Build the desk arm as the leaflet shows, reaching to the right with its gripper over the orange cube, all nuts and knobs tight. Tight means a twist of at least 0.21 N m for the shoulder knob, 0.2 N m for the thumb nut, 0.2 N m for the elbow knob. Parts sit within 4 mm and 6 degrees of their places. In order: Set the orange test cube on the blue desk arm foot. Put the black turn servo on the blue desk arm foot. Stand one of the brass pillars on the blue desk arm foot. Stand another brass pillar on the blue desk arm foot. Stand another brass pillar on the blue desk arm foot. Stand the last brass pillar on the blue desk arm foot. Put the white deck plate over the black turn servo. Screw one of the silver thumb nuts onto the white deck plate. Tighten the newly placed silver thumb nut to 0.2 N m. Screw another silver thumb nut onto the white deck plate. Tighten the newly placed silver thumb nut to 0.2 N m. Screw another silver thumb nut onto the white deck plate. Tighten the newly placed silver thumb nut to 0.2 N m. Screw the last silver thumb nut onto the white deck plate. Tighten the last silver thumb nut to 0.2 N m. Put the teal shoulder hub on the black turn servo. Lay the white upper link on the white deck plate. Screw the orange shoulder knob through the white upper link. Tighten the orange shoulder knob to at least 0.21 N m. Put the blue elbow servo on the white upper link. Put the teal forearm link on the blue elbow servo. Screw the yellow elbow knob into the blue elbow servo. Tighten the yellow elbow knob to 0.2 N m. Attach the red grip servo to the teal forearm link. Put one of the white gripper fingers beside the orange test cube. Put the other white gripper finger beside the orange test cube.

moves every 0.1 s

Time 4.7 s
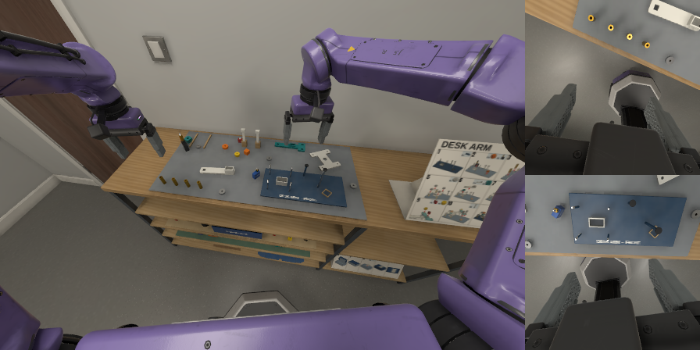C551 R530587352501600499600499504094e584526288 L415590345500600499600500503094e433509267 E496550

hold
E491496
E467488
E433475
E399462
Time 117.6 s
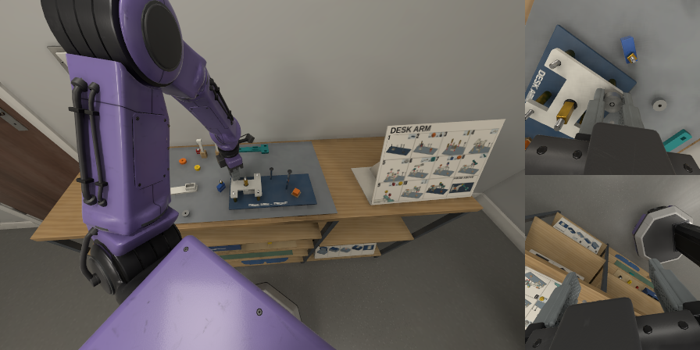C552 R615583255499600499434499425094e614550173 L472637359501600500453500588023e463513310 E534552

L500499500500567500500
L500499500500570500500
L500499500500570499500
L500499500499569499500e461506509
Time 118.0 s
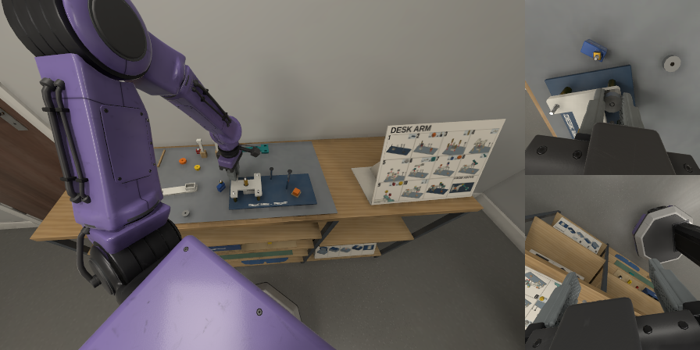C552 R615582255499600499434499425094e614550173 L473637358500600500542500591023e452514312 E534552

L500499500499569499500
L500499500499570500500e458511509
L500499500500570500500
L500499501500570500500
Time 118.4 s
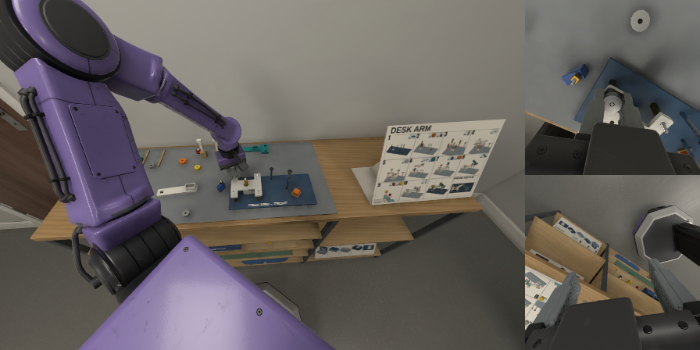C552 R615583255499600499434499425094e614550173 L474637358500600500596500529023e439517315 E534552

L500499501500570500500e459520508
L500499501499570500500
L501499501499570500500e459527508
L501499501499569500500
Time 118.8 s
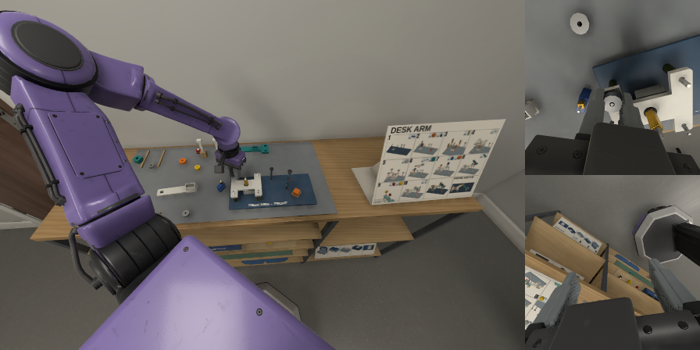C552 R615582255499600499434499425094e614550173 L474637357499600499585501447023e425524319 E534552

L501499501500569499500e464530506
L501499501500570499500
L501499501500570499500e469532504
L501499500500570499500
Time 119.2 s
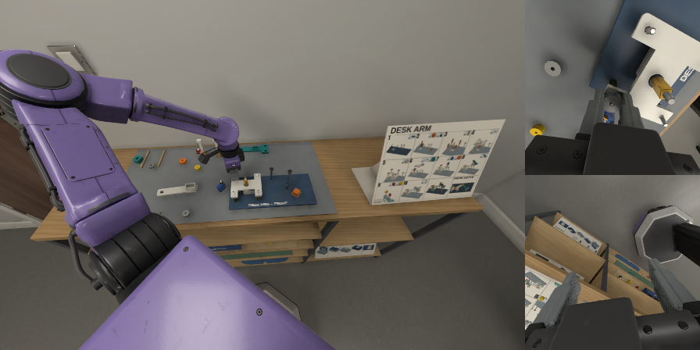C552 R615582255499600499434499425094e614550173 L473637357499600500527501404023e414534321 E534552

L501499500500570499500e475534503
L501499500500570500500e477534503
L501499500500570500500
L501499500500570500500e484532502
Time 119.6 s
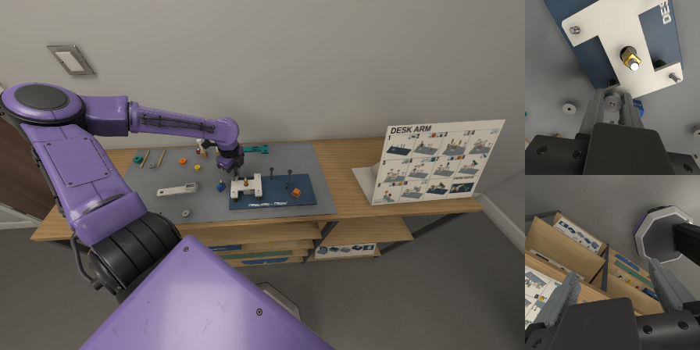C552 R615583255499600499434499425094e614550173 L472638357499600501438500422023e406546322 E534552

L501499500499570500500
L501499500499570500500e486530500
L501499500499570500500
L501499500500557500500
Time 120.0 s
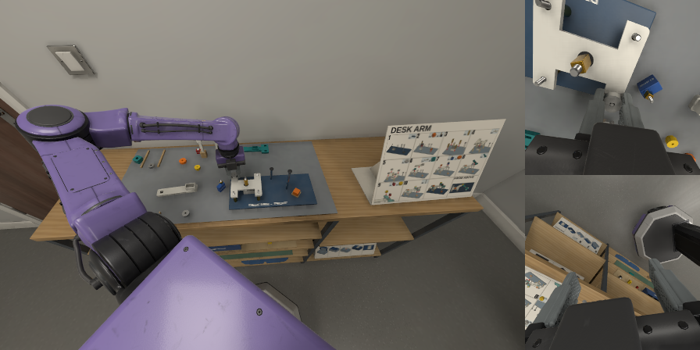C552 R615582255499600499434499425094e614550173 L472637358500600501400500494023e401556322 E534552

L501499500500535500500
hold
hold
hold
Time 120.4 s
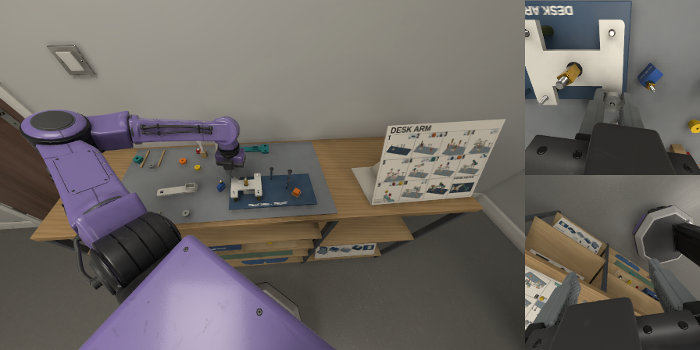C552 R615582255499600499434499425094e614550173 L472637358500600501401500515023e401558322 E534552

L500499500500500500514
L500499500500500500510
L500499499
hold
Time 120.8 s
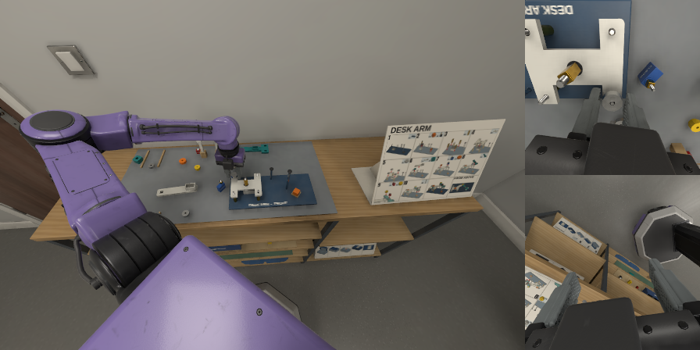C552 R615582255499600499434499425094e614550173 L472637358500600501401500515033e400558322 E534552

L500500499500496500500
L500500499500476500500e502495500
L500500500500454500500
L501500500500437500500e507479500
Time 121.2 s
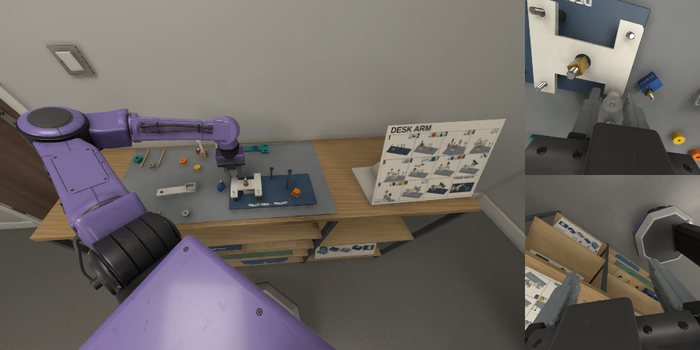C552 R615582255499600499434499425094e614550173 L472637358500600501400500492033e401556322 E534552

L500500500500431500500
L500500499500430500500
L500500499500429500500e514470498
L500500500500430499500
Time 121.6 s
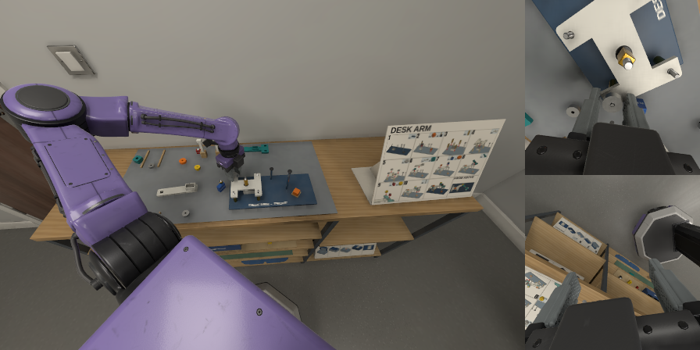C552 R615582255499600499434499425094e614550173 L472637357499600501448500415033e406546322 E534552

L500500500500430499500e517472498
L500499501500430500500
L500499500500430500500e524469497
L500500500500430500500
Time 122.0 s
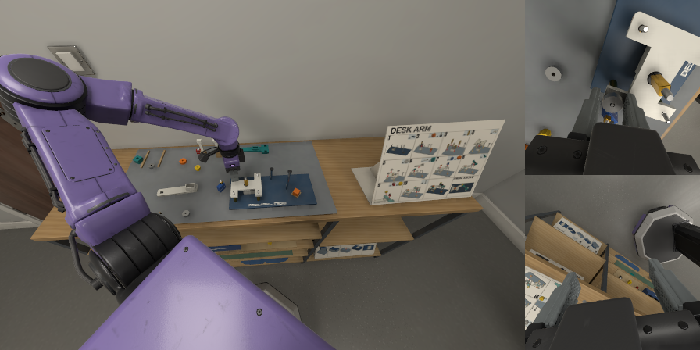C552 R615583255499600499434499425094e614550173 L473637357499600500529501404033e413536321 E534552

L500500500500430500500e527472495
L500499500500430500500
L500499500500430500500e532474494
L500500500500430499500
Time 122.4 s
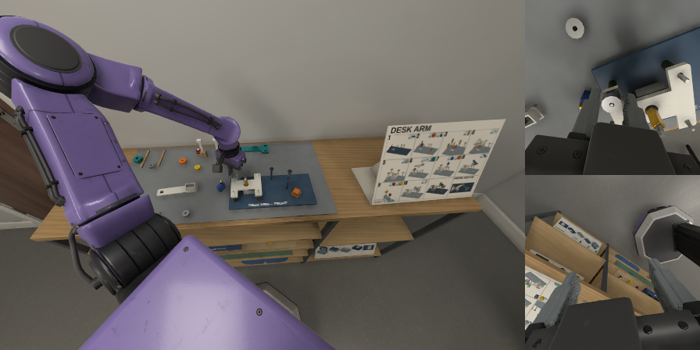C552 R615582255499600499434499425094e614550173 L474637357499600500591501459033e424525319 E534552

L500500499500430499500
L500500500500430500500e537479493
L500500500500430500500
L500499500500430500500
